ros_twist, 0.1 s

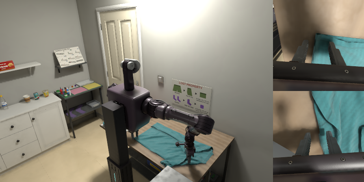R 278 -358 62, -1 0 -100, 72 70 -1, 34. L 231 189 29, -1 -4 -100, 100 -1 -1, 44. Base. Camera -697 -884 1100, 63 68 -39, 71 -70 -7

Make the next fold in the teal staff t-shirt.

right_twist: {linear: {x: 0.011, y: 0.009, z: -0.125}, angular: {x: 0.00, y: 0.00, z: 0.00}}
right_gripper: {position: 0.034}
left_twist: {linear: {x: 0.003, y: 0.006, z: -0.022}, angular: {x: 0.00, y: 0.00, z: 0.00}}
left_gripper: {position: 0.044}
cmd_vel: {linear: {x: 0.000, y: 0.000}, angular: {z: 0.00}}
